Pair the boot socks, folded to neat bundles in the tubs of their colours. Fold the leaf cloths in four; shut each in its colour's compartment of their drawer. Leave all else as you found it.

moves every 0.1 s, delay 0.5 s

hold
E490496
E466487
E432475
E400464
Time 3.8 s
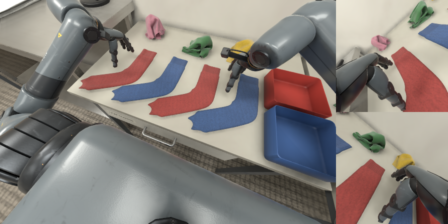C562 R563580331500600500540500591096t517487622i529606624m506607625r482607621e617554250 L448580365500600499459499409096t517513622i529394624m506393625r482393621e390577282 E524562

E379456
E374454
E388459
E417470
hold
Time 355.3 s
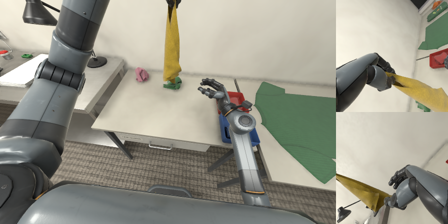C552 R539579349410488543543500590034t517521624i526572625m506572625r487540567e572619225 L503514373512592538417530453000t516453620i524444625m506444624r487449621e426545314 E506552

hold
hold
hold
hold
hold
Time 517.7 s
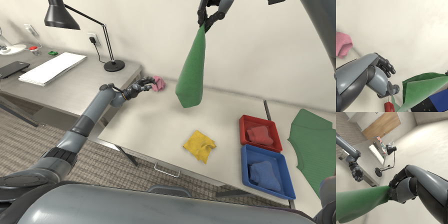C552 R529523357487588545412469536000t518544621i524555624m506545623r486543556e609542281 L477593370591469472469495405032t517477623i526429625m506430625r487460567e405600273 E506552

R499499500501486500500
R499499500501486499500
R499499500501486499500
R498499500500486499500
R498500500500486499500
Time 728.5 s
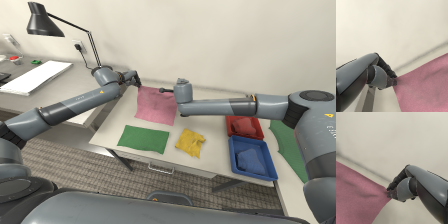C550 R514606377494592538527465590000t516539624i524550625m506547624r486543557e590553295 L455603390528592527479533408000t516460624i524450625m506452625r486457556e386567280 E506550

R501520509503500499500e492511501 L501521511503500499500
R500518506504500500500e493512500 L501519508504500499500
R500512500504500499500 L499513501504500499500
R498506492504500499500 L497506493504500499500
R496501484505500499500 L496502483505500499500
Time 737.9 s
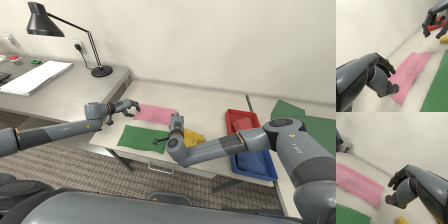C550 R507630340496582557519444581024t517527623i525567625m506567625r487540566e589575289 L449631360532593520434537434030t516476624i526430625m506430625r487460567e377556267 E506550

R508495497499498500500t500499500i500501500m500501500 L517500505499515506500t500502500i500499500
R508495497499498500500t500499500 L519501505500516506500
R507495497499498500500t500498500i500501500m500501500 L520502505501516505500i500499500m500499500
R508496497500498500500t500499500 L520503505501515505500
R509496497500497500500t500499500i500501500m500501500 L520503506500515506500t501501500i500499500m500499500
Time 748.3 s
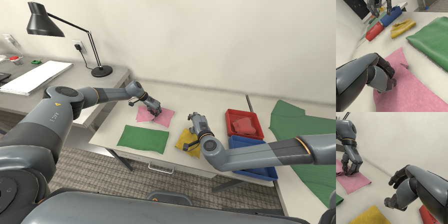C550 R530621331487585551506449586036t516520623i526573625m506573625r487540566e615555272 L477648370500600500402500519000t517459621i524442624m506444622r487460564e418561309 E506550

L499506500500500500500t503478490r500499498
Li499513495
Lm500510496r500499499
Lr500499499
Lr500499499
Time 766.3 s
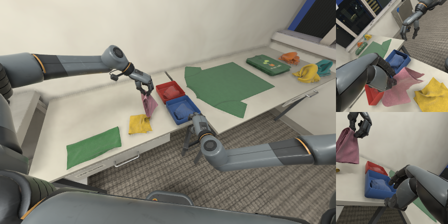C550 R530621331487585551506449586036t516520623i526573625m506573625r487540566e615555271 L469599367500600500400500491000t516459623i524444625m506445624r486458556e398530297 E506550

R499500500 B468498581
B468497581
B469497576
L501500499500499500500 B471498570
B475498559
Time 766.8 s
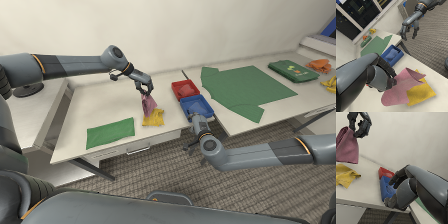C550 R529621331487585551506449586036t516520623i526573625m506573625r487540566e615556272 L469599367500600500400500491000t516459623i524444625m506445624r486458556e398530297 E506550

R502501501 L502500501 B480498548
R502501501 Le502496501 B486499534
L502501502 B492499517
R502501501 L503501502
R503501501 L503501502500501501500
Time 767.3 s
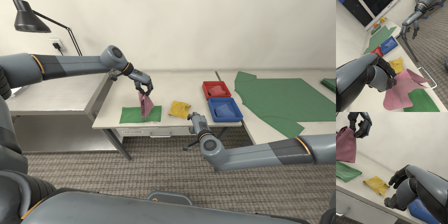C550 R529621331486585551505449586036t516520623i526573625m506573625r487540566e615555272 L469599367500600500400500490000t516459623i524444625m506445624r486458556e399530297 E506550

L502500501
R500500500500501500500 L500499500500500500500
hold
hold
hold
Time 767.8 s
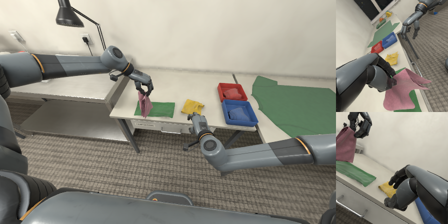C550 R530621331486585551506449586036t516520623i526573625m506573625r487540566e615555272 L469599367501600500400501490000t516459623i524444625m506445624r486458556e399530297 E506550

hold
B500500500
hold
hold
hold
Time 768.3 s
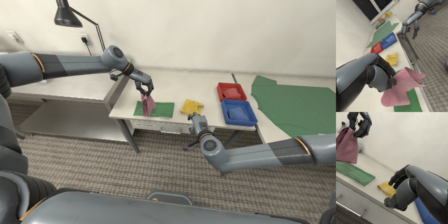C550 R530621331487585551506449586036t516520623i526573625m506573625r487540566e615556272 L469599367500600500400500491000t516459623i524444625m506445624r486458556e399529297 E506550

hold
hold
hold
hold
hold
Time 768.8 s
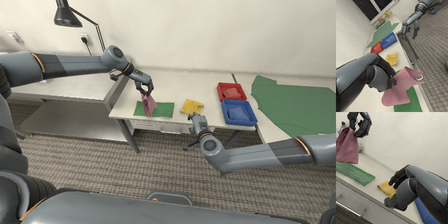C550 R530621331487585551506450586036t516520623i526573625m506573625r487540566e615556271 L469599367500600500400500491000t516459623i524444625m506445624r486458556e399529297 E506550

hold
hold
hold
hold
hold
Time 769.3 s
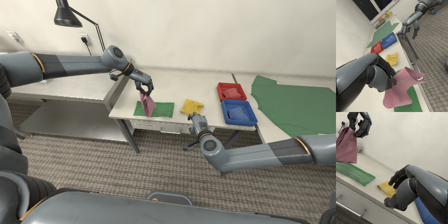C550 R530621331487585551506450586036t516520623i526573625m506573625r487540566e615556271 L469599367500600500400500491000t516459623i524444625m506445624r486458556e399529297 E506550

hold
hold
hold
hold
hold
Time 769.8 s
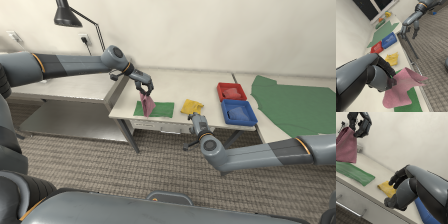C550 R530621331487585551506450586036t516520623i526573625m506573625r487540566e615556271 L469599367500600500400500491000t516459623i524444625m506445624r486458556e399529297 E506550

hold
hold
hold
hold
hold
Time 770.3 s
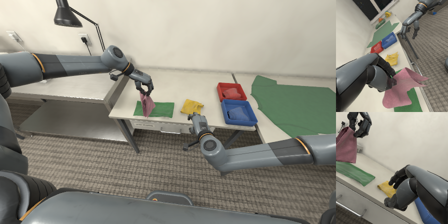C550 R530621331487585551506450586036t516520623i526573625m506573625r487540566e615556271 L469599367500600500400500491000t516459623i524444625m506445624r486458556e399529297 E506550

hold
hold
hold
hold
hold
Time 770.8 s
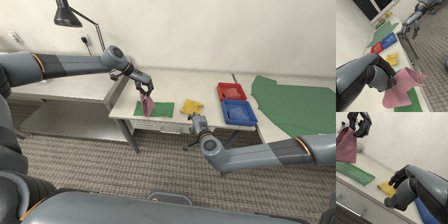C550 R530621331487585551506450586036t516520623i526573625m506573625r487540566e615556271 L469599367500600500400500491000t516459623i524444625m506445624r486458556e399529297 E506550

hold
hold
hold
R499501500
R495505498501500500500
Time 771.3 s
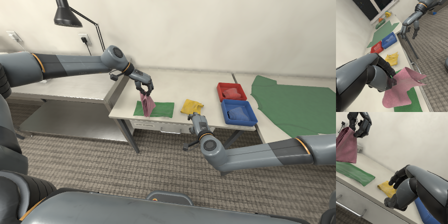C550 R530621331487585551506450586036t516520623i526573625m506573625r487540566e615556271 L469599367500600500400500491000t516459623i524444625m506445624r486458556e399529297 E506550

R489511497502501500500t500501501
R484518496502501499500
R480523496503501499500t500501500m500499500
R478525497504501499500e476529516
R478525498504501499500i500499500e476527514
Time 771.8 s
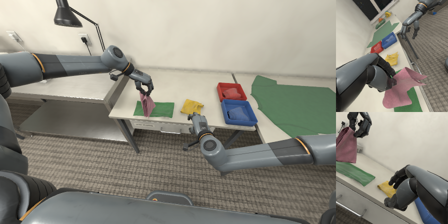C550 R529621331487585551506450586036t516520623i526573625m506573625r487540566e615556272 L469599367500600500400500491000t516459623i524444625m506445624r486458556e399529297 E506550

R480526500503501499500e476526510
R482527501503501499500t500501500m500499500e476526507
R483527502504501499500e476524506
R483528503504501499500i500499500
R484529506504501499500
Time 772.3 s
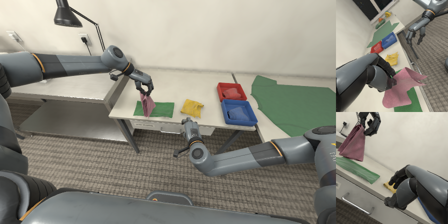C550 R521631329489582555507445583035t517521624i526573625m506572625r487540566e606568278 L469599367500600500400500491000t516459623i524444625m506445624r486458556e399529297 E506550

R485529507504501499500i500499500m500499500
R488528508t500501500e478517501
R492527510502500500500e480513501
R496523513e484510500
R498519514e488507500
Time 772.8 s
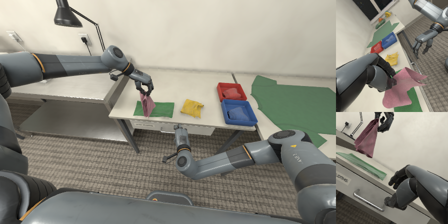C550 R511646330491579561507439579033t517522624i526572625m506571625r487540566e592582282 L469599367500600500400500491000t516459623i524444625m506445624r486458556e399529297 E506550

R499514514
R500510511
R501504506
hold
hold
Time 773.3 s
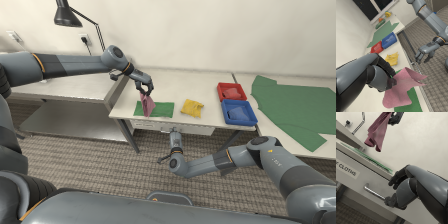C550 R505660336493575565508435576031t517523624i526571625m506570625r487540566e581592282 L469599367500600500400500491000t516459623i524444625m506445624r486458556e399529297 E506550

R500500500
hold
R500502502
R500504503
R499505505
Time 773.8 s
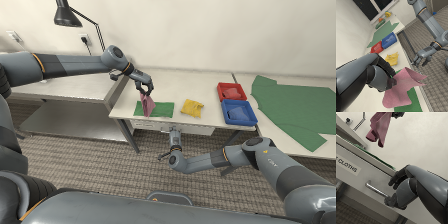C550 R505665341493576565508435576031t517523624i526571625m506570625r487540566e578593282 L469599367500600500400500491000t516459623i524444625m506445624r486458556e399529297 E506550

R499506506i500499500m500499500
R499507507t500501500
R500507507
R500507506
R499506505
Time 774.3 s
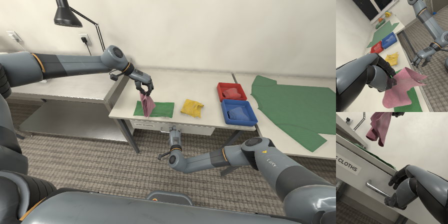C550 R505666342493576565508435576031t517523624i526571625m506570625r487540566e578593282 L469599367500600500400500491000t516459623i524444625m506445624r486458556e399529297 E506550

R499504505
R500503504
hold
hold
hold
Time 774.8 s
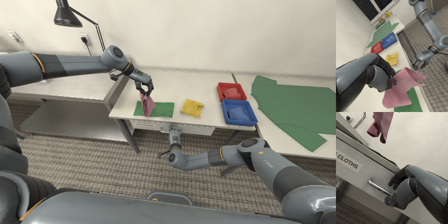C550 R505670345493576565508435576030t517523624i526570625m506570625r487540566e575595282 L469599367500600500400500491000t516459623i524444625m506445624r486458556e399529297 E506550

Rt500505500i499494500m500495500
hold
Rt500505500i499494500m500495500
Rt500504500m500496500
Rt501507498i500495498m500496498
Rt500501500i500499500m500499500
Rt500499500i500495500m500496500
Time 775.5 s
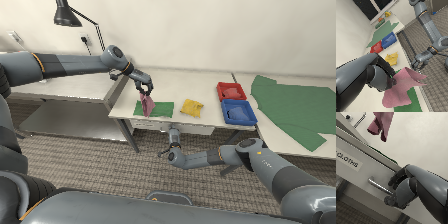C550 R505671347493576565508435576028t517525624i525569625m506569625r487540566e574595282 L469599367500600500400500491000t516459623i524444625m506445624r486458556e399529297 E506550

Ri500497501
Rt500499500i500495500m500495500
Ri499494500m500495500
Ri499494500m500495500
Ri500499499m500498500
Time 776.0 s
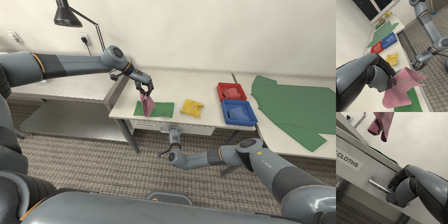C550 R505671347493576565508435576013t517531623i525561624m506562624r487540566e574595282 L469599367500600500400500491000t516459623i524444625m506445624r486458556e399529297 E506550

Rt501514497i499493497m500495497r500500499
Rt503527490i499486493m500489493r500500497
Rt504535484i498481491m500484490
Rr500500497
Rt505533485i498480491m500483491r500500497
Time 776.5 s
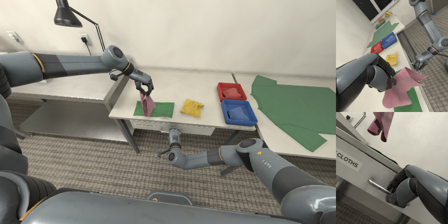C550 R505671347493576565508435576010t517529623i524555626m506556625r487540566e574595282 L469599367500600500400500491000t516459623i524444625m506445624r486458556e399529297 E506550

R500500499t505534484i498481491r500500497
R500500498r500500497
R499501496
R499501495r500501498
R499500493
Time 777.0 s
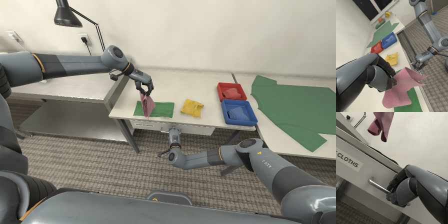C550 R505671347493576565508435576005t516533623i524554624m506555624r487540563e574595282 L469599367500600500400500491000t516459623i524444625m506445624r486458556e399529297 E506550

R499500492
R499501492t505533484r500501498
R499501492
R499501492
R499501492
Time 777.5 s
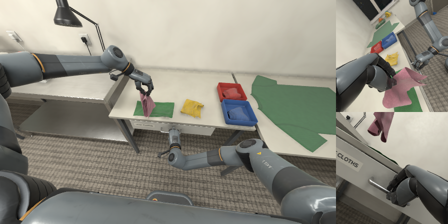C550 R504671346493575565508435576004t516534623i524554625m506555625r487540559e574596281 L469599367500600500400500491000t516459623i524444625m506445624r486458556e399529297 E506550

R499501492
R499501492
R499501493
hold
hold
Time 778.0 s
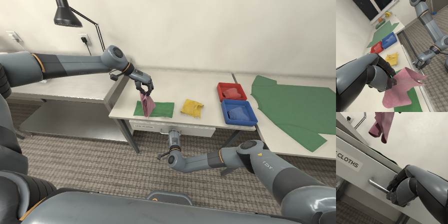C550 R504671343493575565508435576004t516534623i524554625m506555625r487542557e575596280 L469599367500600500400500491000t516459623i524444625m506445624r486458556e399529297 E506550

hold
hold
R500502497
R499502495
R499502492
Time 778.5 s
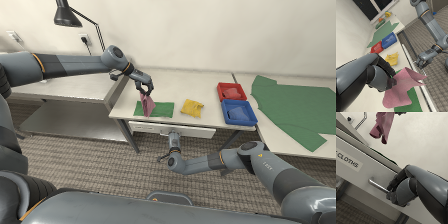C550 R504671340493575565508435576004t516534623i524555625m506555625r487542557e575597280 L469599367500600500400500491000t516459623i524444625m506445624r486458556e399529297 E506550

R499502489
R499502488
R498502486
R498502483
R498502481
R498502479
R498502479
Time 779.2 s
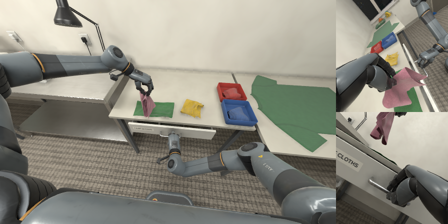C550 R503671338493575565508435576004t516535623i524555625m506556625r487542557e575597279 L469599367500600500400500491000t516459623i524444625m506445624r486458556e399529297 E506550

R498502478
R498503477
R498502476
R497502476
R498502477
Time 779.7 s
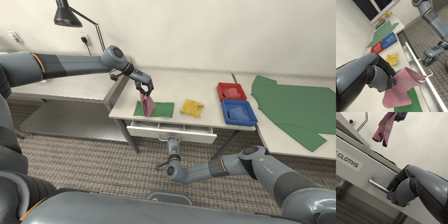C550 R503671329493575565508435576004t516535622i524555625m506556625r487542557e576599276 L469599367500600500400500491000t516459623i524444625m506445624r486458556e399529297 E506550

R498503477
R498503476
R498503477
R498503478
R498503479
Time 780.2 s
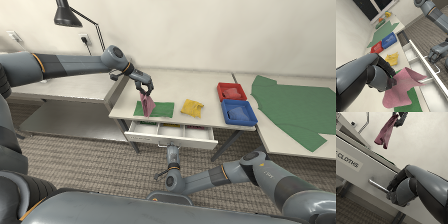C550 R501671318493575565508435576003t516535622i524555625m506556625r487542557e577602272 L469599367500600500400500491000t516459623i524444625m506445624r486458556e399529297 E506550

R498503480
R499504483t503520490i499484492m500483490r500501500
R499505485t504511495i499484494m500484492
R500505488498501499500t503507498i499487496m500486494r500500501
R500504489497500500500t503502500i499489497m500489495r500500502
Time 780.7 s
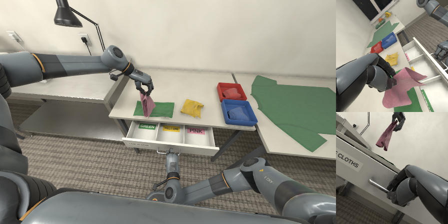C550 R500671308493575566508435575002t517538622i524555625m506557626r487542557e577605268 L469599367500600500400500491000t516459623i524444625m506445624r486458556e399529297 E506550

R500504492497500500500t502499501i499492497m500491496r500499503
Rt502496502i500496498m500493497r500499503
Rt501496501m500494497r500499503
Rr500499503
hold
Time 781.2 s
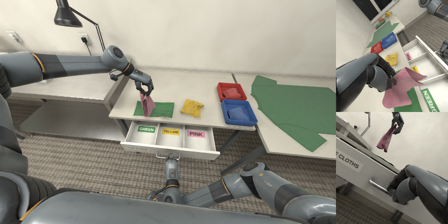C550 R499670300493575565508435576000t516546619i524552625m506556626r487542557e577608265 L469599367500600500400500491000t516459623i524444625m506445624r486458556e399529297 E506550

Rt501499501i500497499m500495498r500500502
R501504499t501497501i500502500m500498498r500500503
R501503499t501493502i501509500m500504499r500500504
R501503499500500499500t500489501i501514501m500508499
R501502500t500491501i501514500m500508499
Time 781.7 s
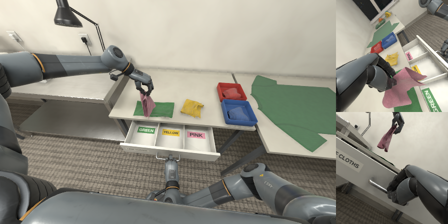C550 R499670299493576564508436577000t516540621i524552624m506556625r487541562e577608264 L469599367500600500400500491000t516459623i524444625m506445624r486458556e399529297 E506550

Rm500507500
Ri500502499m500502500
Ri500499500
hold
R500501501m500499500
R500503504i500499500
